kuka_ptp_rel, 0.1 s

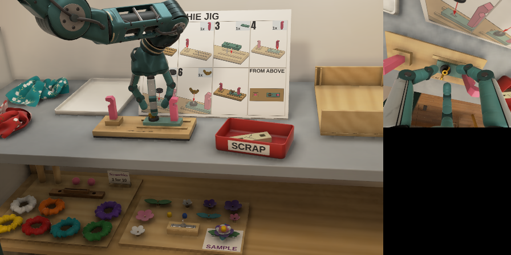R joints 36 30 56 36 -103 66, 465 -197 74, 0 0 -100, -15 -99 0, 42, tips 0 -29 153, 26 15 153, -25 15 153. Torso joints 823. Camera -575 -635 541, 86 28 -43, 28 -96 -6

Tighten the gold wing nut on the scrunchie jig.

PTP_REL {A1 -0.02, A2 0.26, A3 -1.60, A4 -0.15, A5 1.10, A6 -0.78}
GRIP(42.3)
